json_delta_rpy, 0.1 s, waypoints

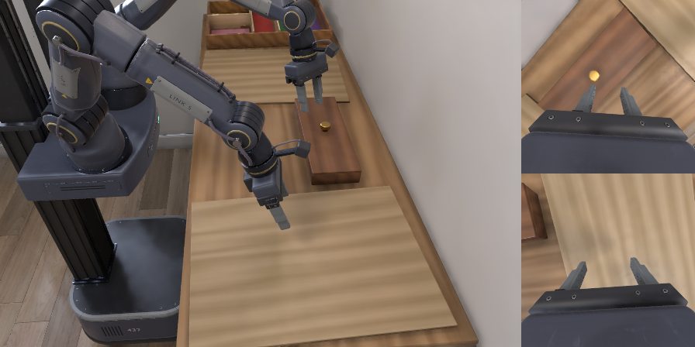R 511 -416 103, 34 -2 -94, -8 -100 0, 81. L 620 -76 136, 17 -23 -96, -77 -64 1, 46. Base. Camera 435 -1019 750, 4 74 -67, 100 -6 -1

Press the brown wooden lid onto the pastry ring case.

{"right": {"position": {"x": 0.9, "y": -0.1, "z": -0.5}}, "left": {"position": {"x": -26.0, "y": -0.4, "z": 12.3}, "rotation": {"roll": 0.0, "pitch": 0.0, "yaw": 0.1}}, "base": {"forward": 0.1, "left": 0.8, "turn_left": 0.0}}
